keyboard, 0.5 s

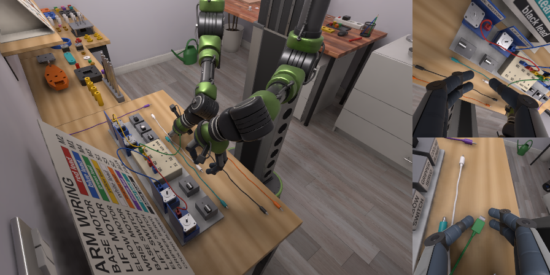R -101 676 751, -24 74 63, 74 -28 61, 26, tips 0 -22 145, 12 21 147, -12 21 147. L 4 523 434, -15 98 9, -89 -18 42, 26, tips 0 22 145, 12 -21 147, -12 -21 147. Base. Camera 1502, 1 70 72, 100 -2 0

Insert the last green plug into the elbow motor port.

R> a2 r6 s12 e22 x1
